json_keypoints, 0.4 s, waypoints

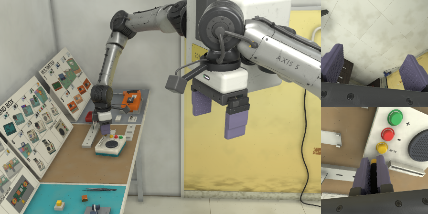R 310 -453 64, 0 0 -100, 18 98 0, 11. L 367 441 531, 0 0 -100, 0 -100 0, 94. Base. Camera 737 947 847, -40 -81 -42, -89 46 -2
{"right": {"points": [310.5, -453.1, 184.3, 307.2, -468.8, 64.4, 312.9, -438.2, 64.3]}, "left": {"points": [367.4, 440.9, 651.4, 367.3, 383.9, 531.4, 367.3, 497.9, 531.4]}, "base": [0.0, 0.0, 0.000]}

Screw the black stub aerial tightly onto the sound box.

{"right": {"points": [310.6, -453.6, 182.0, 302.5, -460.0, 62.0, 317.9, -447.2, 62.0]}, "left": {"points": [368.0, 441.0, 651.9, 367.8, 384.0, 531.9, 367.8, 498.0, 531.9]}, "base": [-0.1, 0.0, 0.001]}
